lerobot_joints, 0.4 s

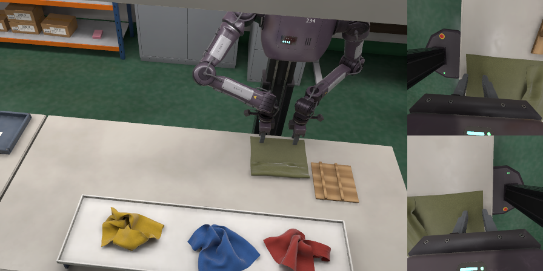R joints 46 32 -99 107 -66 -45 68, 244 -79 823, 0 0 -100, -100 -1 0, 33. L joints -23 19 -39 113 10 -83 -57, 241 77 825, 0 0 -100, 100 1 0, 33. Torso joints 866. Base. Camera 1524 -283 2130, -69 -4 -72, -9 100 3
{"right_j1.pos": 46.0, "right_j2.pos": 31.8, "right_j3.pos": -99.3, "right_j4.pos": 107.2, "right_j5.pos": -66.4, "right_j6.pos": -44.8, "right_j7.pos": 67.9, "right_grip.pos": 30, "left_j1.pos": -23.3, "left_j2.pos": 18.7, "left_j3.pos": -39.1, "left_j4.pos": 112.9, "left_j5.pos": 10.0, "left_j6.pos": -82.9, "left_j7.pos": -56.6, "left_grip.pos": 30, "t1.pos": 865.7, "forward.pos": 0.0, "left.pos": 0.0, "turn_left.pos": 0.0}

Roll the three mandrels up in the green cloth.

{"right_j1.pos": 45.7, "right_j2.pos": 31.8, "right_j3.pos": -99.6, "right_j4.pos": 106.6, "right_j5.pos": -65.5, "right_j6.pos": -44.8, "right_j7.pos": 67.1, "right_grip.pos": 30, "left_j1.pos": -23.2, "left_j2.pos": 18.3, "left_j3.pos": -38.8, "left_j4.pos": 111.9, "left_j5.pos": 9.7, "left_j6.pos": -82.3, "left_j7.pos": -56.8, "left_grip.pos": 30, "t1.pos": 865.6, "forward.pos": 0.1, "left.pos": 0.0, "turn_left.pos": 0.0}
